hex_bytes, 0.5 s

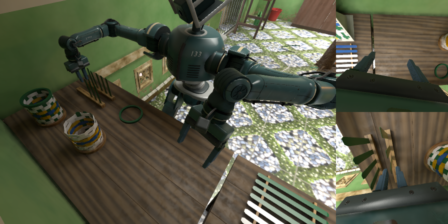R -479 564 772, 0 100 0, -58 0 -81, 21. L 79 407 227, -30 92 -25, -64 0 77, 90. Base. Camera 732, 1 74 68, 100 -2 0

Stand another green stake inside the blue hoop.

8027FB800800800800FFA8008008008008008002F9800800800
